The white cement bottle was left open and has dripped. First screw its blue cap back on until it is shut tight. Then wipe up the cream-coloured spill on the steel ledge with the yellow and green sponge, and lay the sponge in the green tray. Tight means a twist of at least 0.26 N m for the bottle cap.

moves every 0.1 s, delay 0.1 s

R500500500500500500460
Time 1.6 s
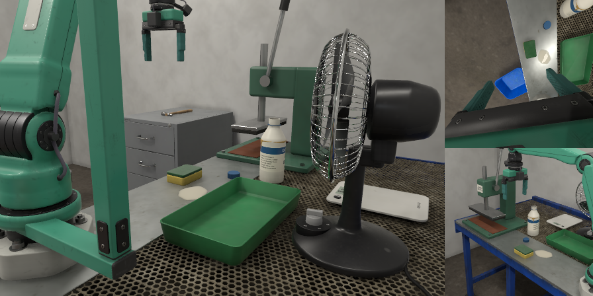C514 R458499494500600500585500448110

R504505500500496500500
R512512500500491500500
R523524500500482500500
R535536500500473500500
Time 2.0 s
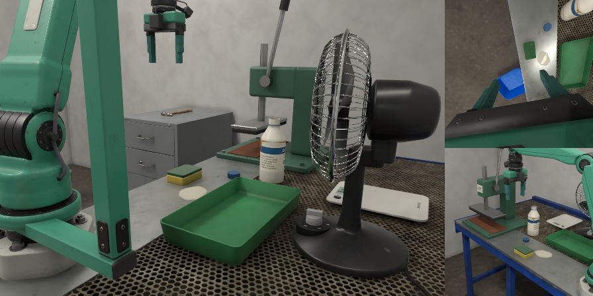C514 R462503494500600500589500455070

R544546500500465500500
R550555501500460500500
R553559501500457500500
R554562500500456500500
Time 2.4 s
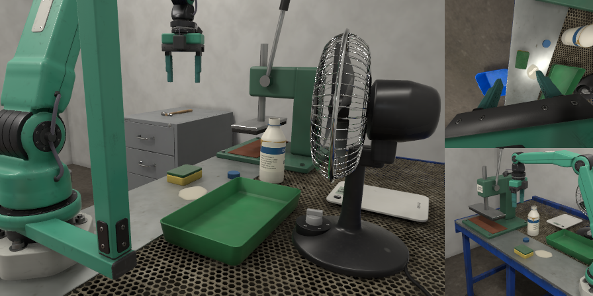C514 R477519494500600500600500495070

R554562499500456500500
R552562498501456500500
R549562498501458500500
R547563497501462500500
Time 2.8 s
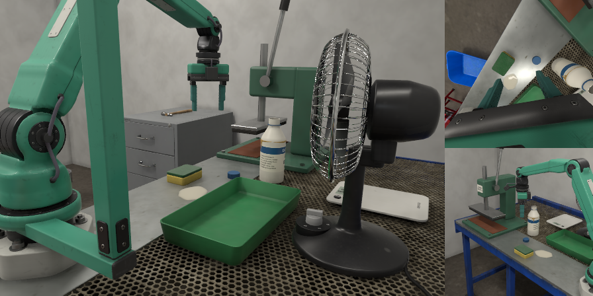C514 R494539494500600500590500543070

R542563496500467500500
R537563496500473500500
R529560497501480500500
R522555498501486499500
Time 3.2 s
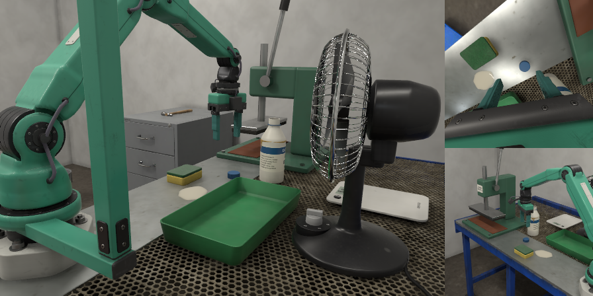C514 R506559493500600499572501570070

R515545499501492499500
R509534500500495500500
R505521500
R502511500
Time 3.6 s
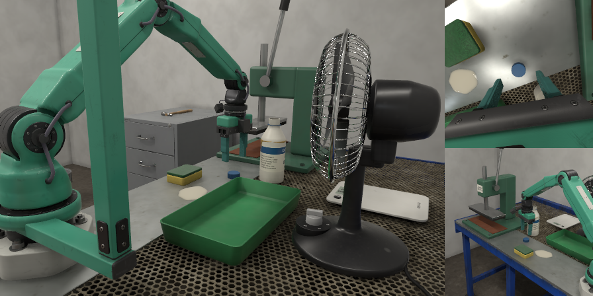C514 R510572493500600500566500575070

hold
hold
hold
R500501500
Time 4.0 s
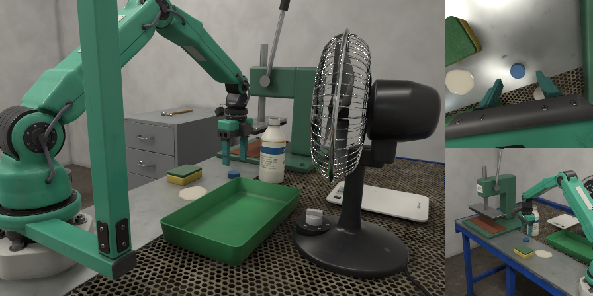C514 R510573493500600500566500575070

R500508500
R499516500
R499522499
R499523500
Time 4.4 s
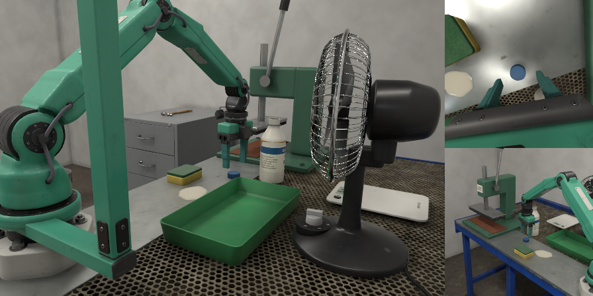C514 R510577493500600500566500575070

R499522500
R500518500
R500512500
hold
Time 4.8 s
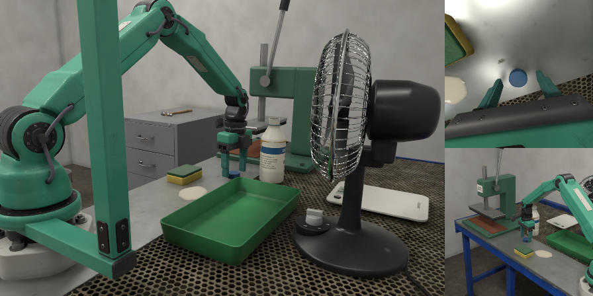C514 R510583493500600500566500575070

hold
hold
hold
R500500500500500500460
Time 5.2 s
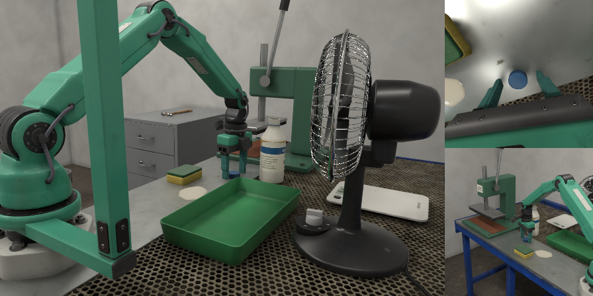C514 R510584493500600500566500575070

R500500500500500500460
R500500500500500500460
R500500500500500500460
R500500500500500500464
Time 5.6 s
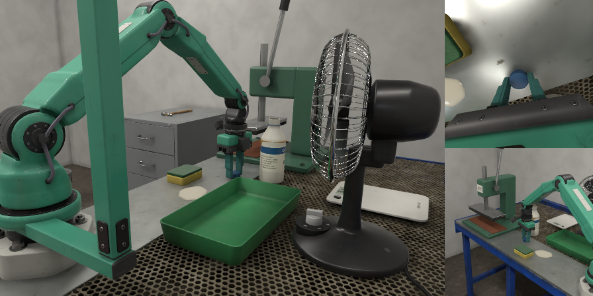C514 R510584493500600500566500575036

hold
R500495499
R500487499
R501473498500497500500
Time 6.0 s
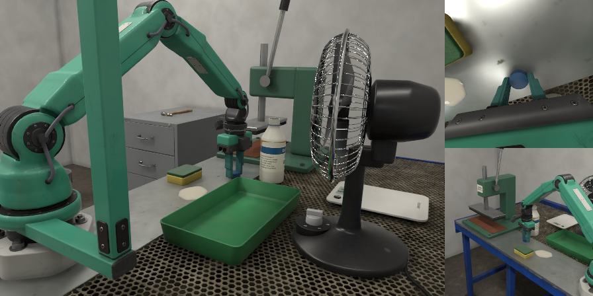C514 R510582492500600500566500575036

R502459497500493500500
R505446498500486500500
R508437499500477500500
R514433500500467500500
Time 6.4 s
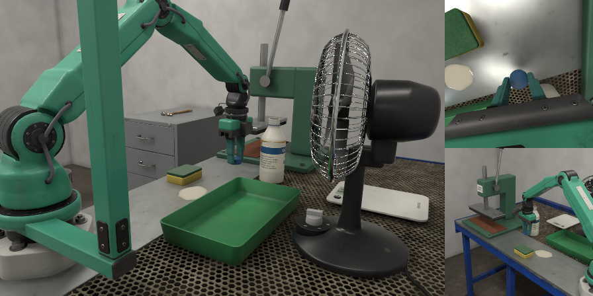C514 R511567492500600500555500583036

R520431499500458500500
R524432497500451500500
R525432496500447500500
R528438495500449500500
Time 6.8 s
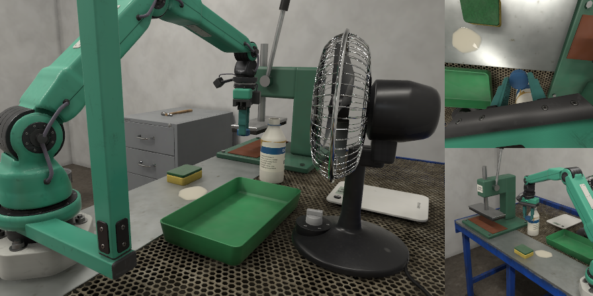C514 R518545491500600500508500600036

R533447495500453500500
R538462494500462500500
R541478494500472500500
R538494495500482500500
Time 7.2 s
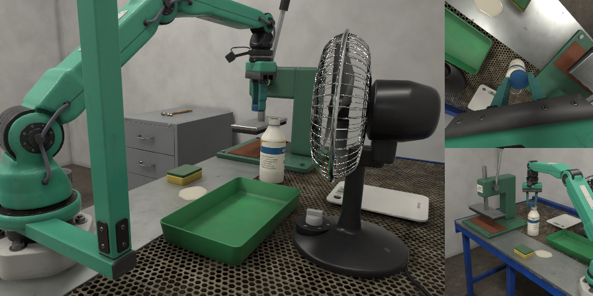C514 R529530489500600500463500593036

R530509497500489500500
R520517498500494500500
R510518499
R505514499
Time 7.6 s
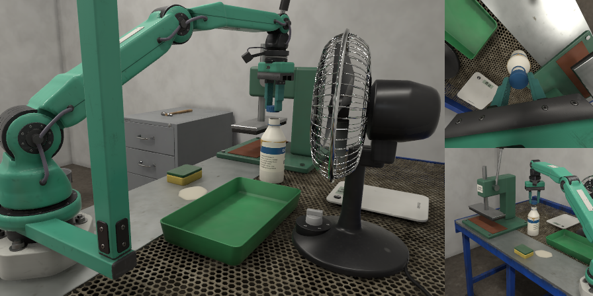C514 R537534489500600500454500589036

hold
hold
hold
hold
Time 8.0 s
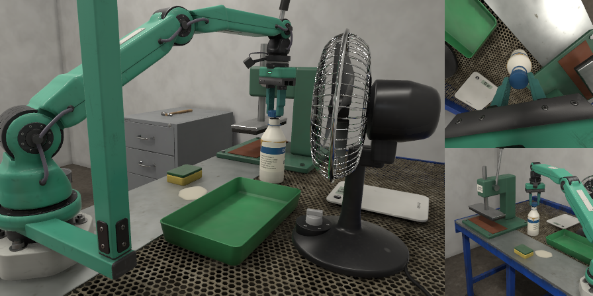C514 R538536488500600500454500589036

hold
R500502501
R500503502
hold
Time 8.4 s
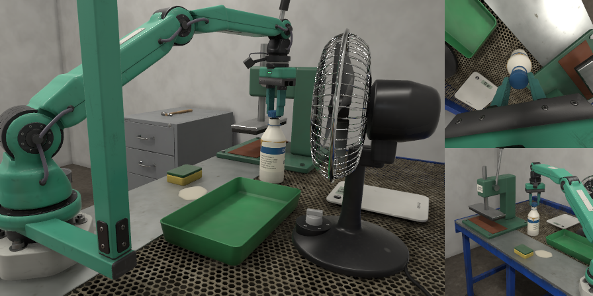C514 R538536489500600500454500589036

hold
hold
R500501500
R500503501
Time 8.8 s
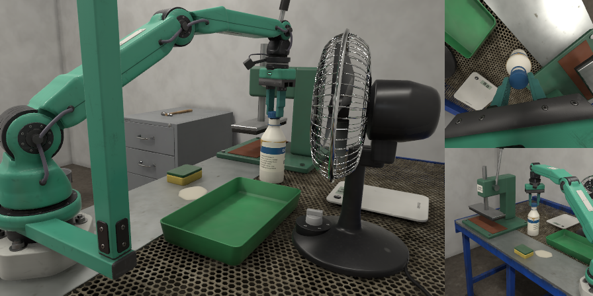C514 R538537489500600500454500589036

R501506501
R501507500
R501506500
hold
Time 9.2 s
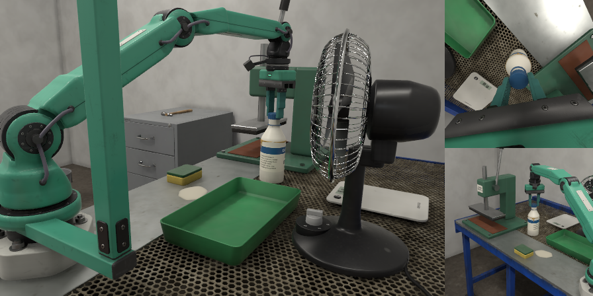C514 R538537489500600500454500589036

hold
hold
R501501500
R501497499
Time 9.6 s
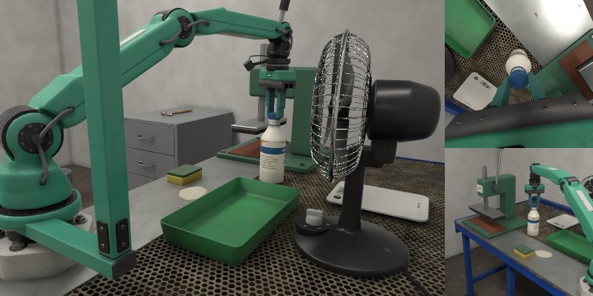C514 R538537489500600500454500589036

R501496499
hold
R500497499
hold
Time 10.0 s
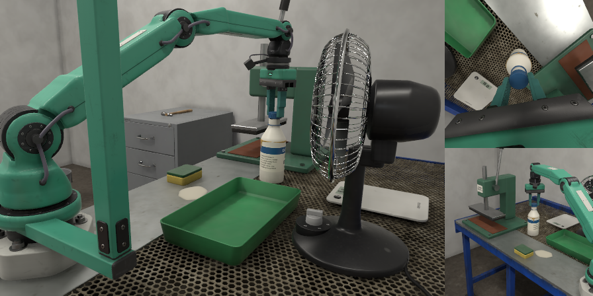C514 R538537489500600500454500589036

hold
hold
R500501500
R499502500
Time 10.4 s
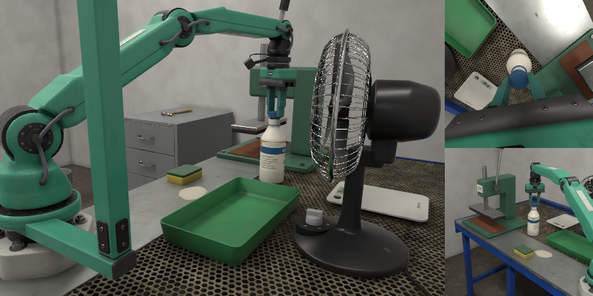C514 R538536489500600500454500589036

R499504500
R500506500
R500506500
hold
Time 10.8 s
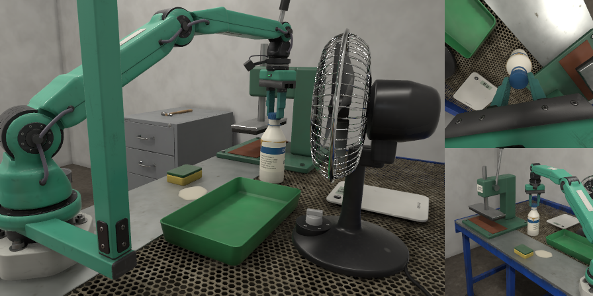C514 R538538489500600500454500589036

hold
hold
hold
R500503500
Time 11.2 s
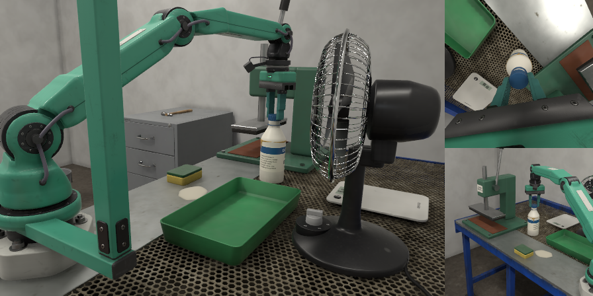C514 R538539489500600500454500589036

R500507500500502500500
R500507500500511500500
R500506499500523500500
R500504499500538500500
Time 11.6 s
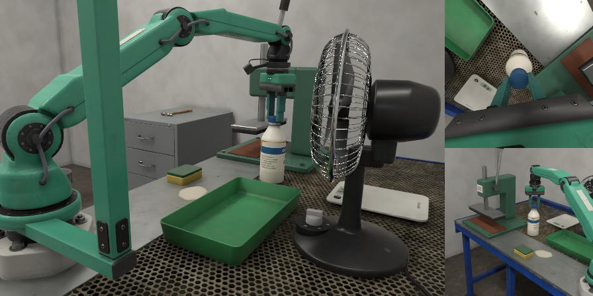C514 R538540489500600500463500593036

R500504499499551500500
R500504499499559501500
R499504499499563501500
R499504499499564500500
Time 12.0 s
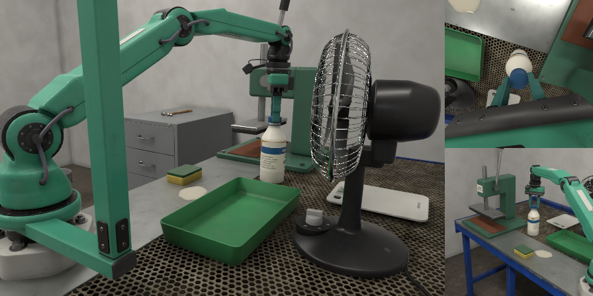C514 R538540489500600500522500598036

R499504499499564500500
R499505499499564500500
R499505499499565500500
R499505499499565500500
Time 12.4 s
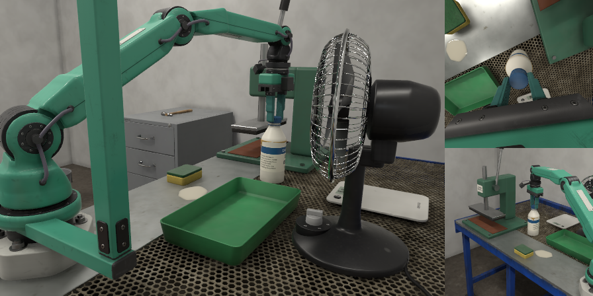C514 R538540489500600500580500560036

R499505499499565500500
R499505499499564500500
R498505499499564500500
R498505499499564501500
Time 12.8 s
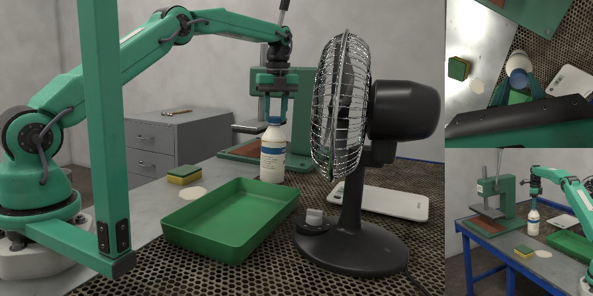C514 R538540488500600500600500493036

R498505499499565501500
R498506499499565501500
R498506499499565501500
R499507500499564501500
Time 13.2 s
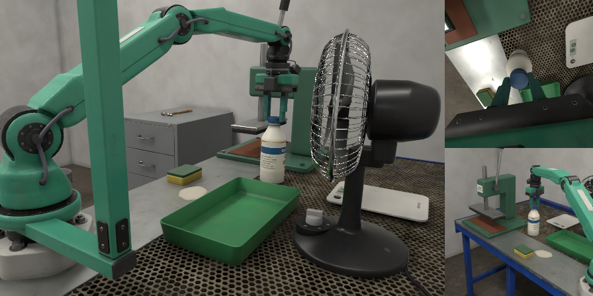C514 R538540488500600500571500429036

R499508500499564501500
R499509500499564501500
R498511500499565501500
R498513500498564501500
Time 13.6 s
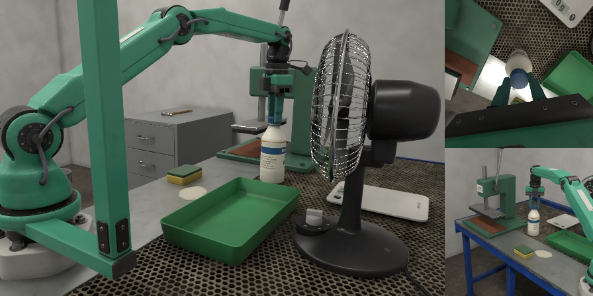C514 R538540488500600500507500400036

R497516499498560501500
R497518499498555502500
R497519499498548502500
R497520499498541502500
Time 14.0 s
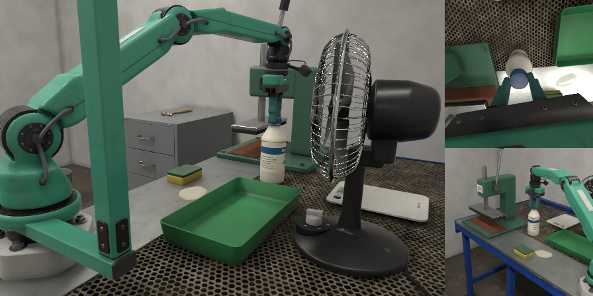C514 R538540488500600500447500415036

R497520499498533502500
R497520499498527502500
R497520499497522503500
R497520499497520503500
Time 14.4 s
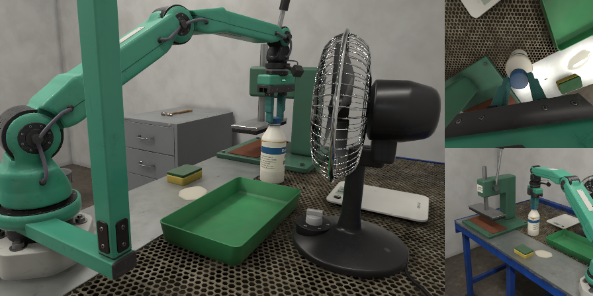C514 R538541488500600500423500437036

R497520499498518503500
R497520498498515502500
hold
hold
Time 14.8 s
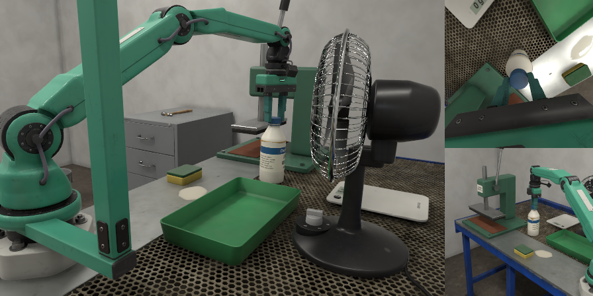C514 R537541488500600500414500450036

hold
hold
R498521498497504503500
R498522498497507503500
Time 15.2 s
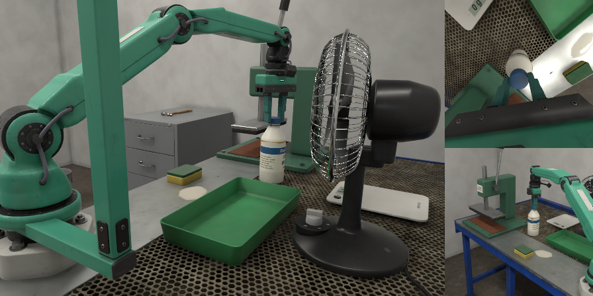C514 R537541488500600500413500451036

R498522498497509503500
R497522498498510503500
hold
hold
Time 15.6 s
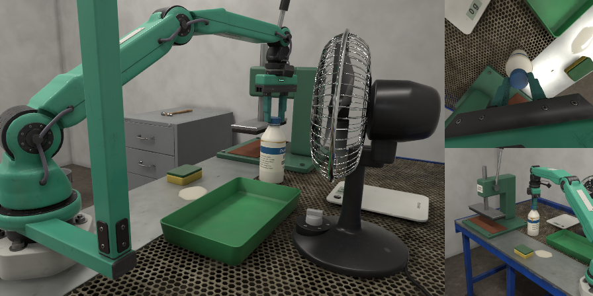C514 R537541488500600500409500459036

R498522497
hold
hold
R499515498498501502500
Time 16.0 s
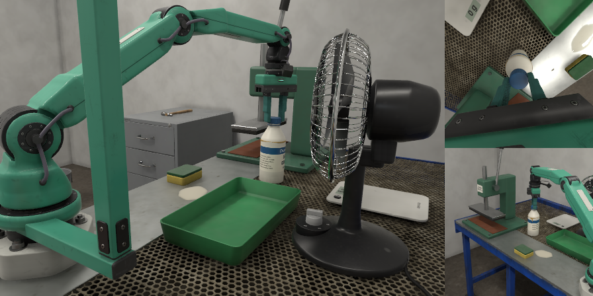C514 R537541488500600500409500460036

R499509499499501501500
R500505500500500500500
R501501500
hold
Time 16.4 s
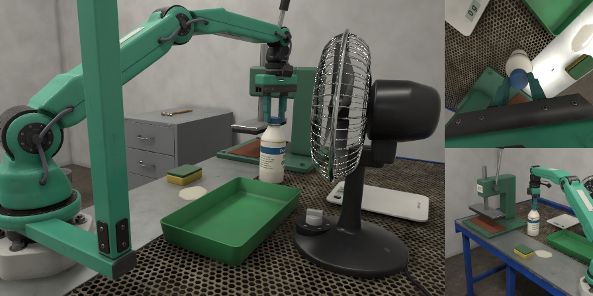C514 R537541488500600500409500460036

hold
hold
R500501501
hold
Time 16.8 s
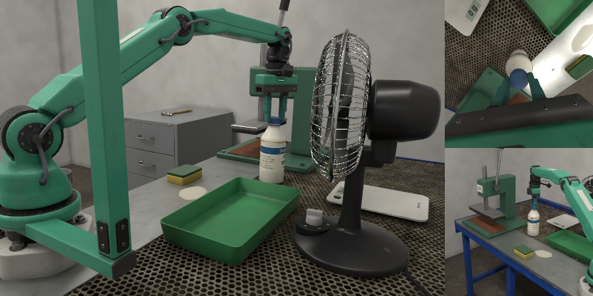C514 R538541488500600500408500460036

hold
R500501500500500500540
R500501500500500500540
R500501500500500500540
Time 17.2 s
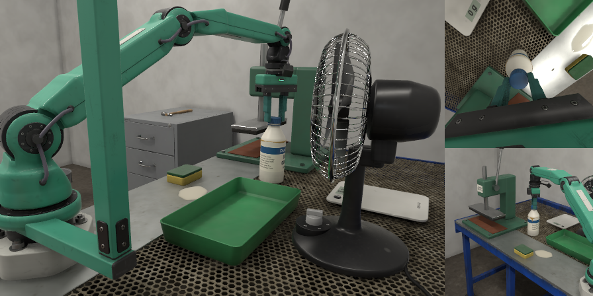C514 R538541489500600500408500460036

R500501500500500500540
R500501500500500500540
R500500500500500500540
R500500500500500500540
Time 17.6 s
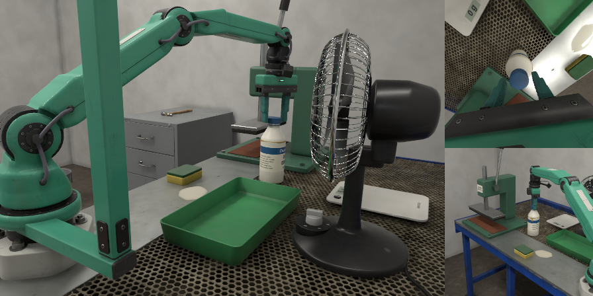C514 R538541489500600500408500460074

R500499500500500500522
hold
hold
R500494500
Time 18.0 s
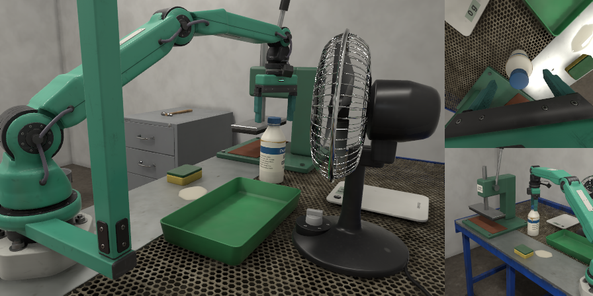C514 R537541489500600500408500460096

R500484500
R494475499500493500500
R483469498500482500500
R470474498500470500500
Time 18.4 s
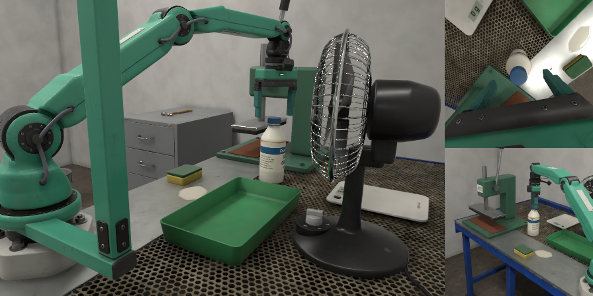C514 R536534488500600500411500454096

R458486497500459500500
R451499497500452500500
R445511497500447500500
R441520497500443500500
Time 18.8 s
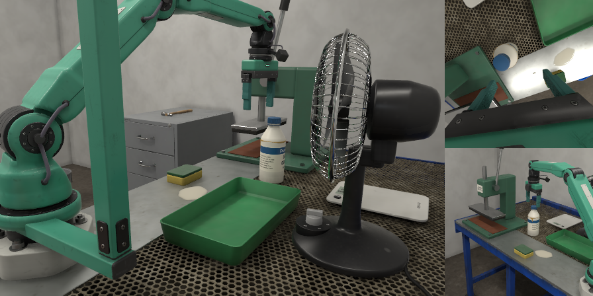C514 R521532488500600500444500417096

R440526497500440500500
R440529496500438500500
R438532497499438500500
R437534497499438500500
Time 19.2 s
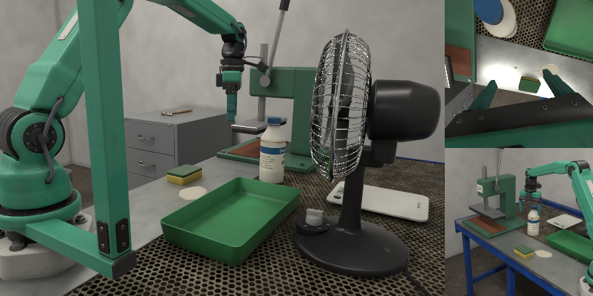C514 R502541487500600500509500400096

R438536497499440500500
R441538496500443500500
R447542495500451500500
R455544495500460500500
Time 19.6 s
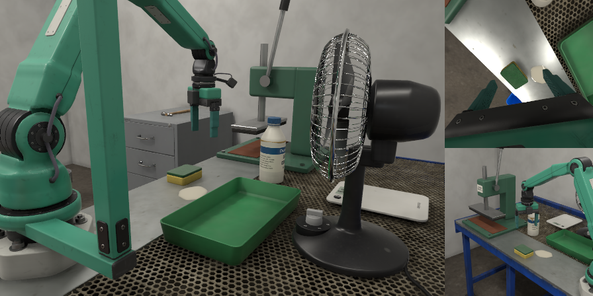C514 R483553486500600500567500425096

R467543497500472500500
R478540499500481500500
R487532500499489500500
R493524499
